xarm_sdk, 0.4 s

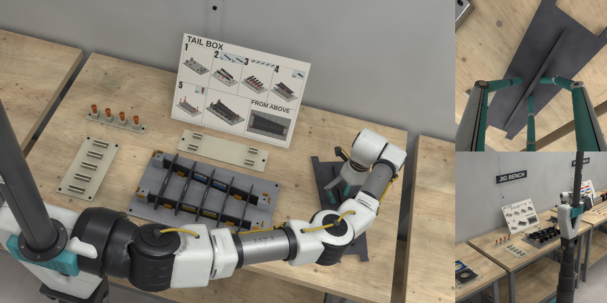R 551 -613 35, 0 0 -100, 34 -94 0, 44, tips 0 -28 199, 25 14 199, -25 14 199. Base. Camera -379 -410 1446, 57 11 -81, 27 -96 6
arm.set_servo_cartesian([551.5, -613.1, 34.7, 179.9, 0.1, 20.1])
arm.set_gripper_position(213)
arm.move_thumb(0.0, -27.9, 199.2)
arm.move_index(24.6, 13.9, 199.3)
arm.move_middle(-24.8, 14.3, 199.2)
base.move(0.0, 0.0, 0.0)

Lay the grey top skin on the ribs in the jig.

arm.set_servo_cartesian([551.1, -612.8, 33.9, 179.9, 0.1, 20.1])
arm.set_gripper_position(126)
arm.move_thumb(0.0, -15.9, 199.7)
arm.move_index(17.6, 9.9, 199.3)
arm.move_middle(-16.8, 10.3, 199.2)
base.move(0.0, -0.1, 0.0)
